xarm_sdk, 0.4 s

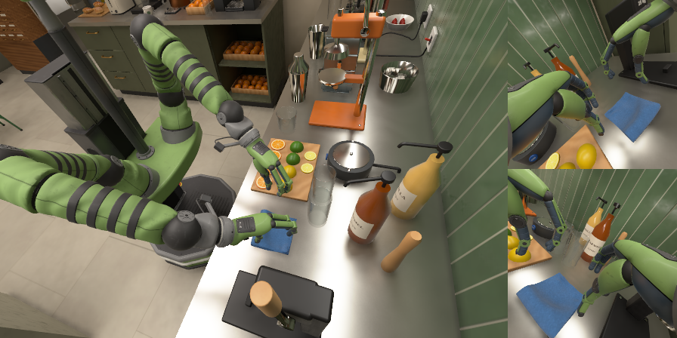R 708 -307 102, 25 23 -94, 86 40 32, 75, tips 15 -4 144, 23 86 144, 6 86 144. L 675 -167 107, 25 -20 -95, -87 38 -31, 37, tips 15 -15 147, 23 -67 143, 6 -67 144. Camera 828 -546 707, -30 56 -77, 94 32 -14
right.set_servo_cartesian([708.0, -307.5, 101.9, 161.1, -5.6, 117.0])
right.set_gripper_position(540)
right.move_thumb(14.8, -4.2, 144.4)
right.move_index(23.2, 85.7, 144.1)
right.move_middle(6.2, 86.1, 143.9)
left.set_servo_cartesian([674.6, -167.4, 107.5, -161.8, -4.7, -114.9])
left.set_gripper_position(267)
left.move_thumb(15.2, -14.6, 146.5)
left.move_index(23.1, -66.6, 143.5)
left.move_middle(5.9, -66.8, 143.6)

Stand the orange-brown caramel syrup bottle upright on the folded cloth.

right.set_servo_cartesian([694.4, -309.8, 142.4, 156.0, -5.6, 116.7])
right.set_gripper_position(808)
right.move_thumb(14.9, -23.2, 143.1)
right.move_index(23.2, 104.5, 144.1)
right.move_middle(6.2, 104.1, 143.9)
left.set_servo_cartesian([615.8, -82.9, 147.2, -159.1, -3.1, -112.1])
left.set_gripper_position(269)
left.move_thumb(15.3, -14.4, 146.5)
left.move_index(23.0, -66.7, 143.4)
left.move_middle(5.9, -66.9, 143.6)
